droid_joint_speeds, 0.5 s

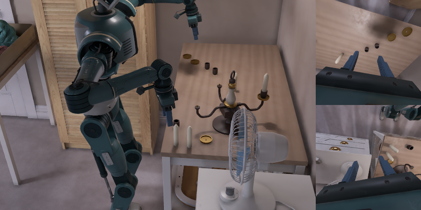R joints 79 95 -73 130 -88 89 -161, 316 -376 1082, 9 2 -100, -29 96 -1, 60. L joints 65 84 -63 104 85 -83 17, 429 452 1062, 19 0 -98, 5 100 0, 56. Torso joints 487. Base. Camera 398 -1610 1940, -8 84 -54, 100 7 -3

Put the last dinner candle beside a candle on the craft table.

[0.00, 0.00, 0.00, 0.00, 0.00, -0.01, 0.00, 0.45, 0.18, -0.21, 0.05, 0.21, -0.07, -0.19, 0.38, 0.49, 0.002, 0.000, 0.000, 0.000]
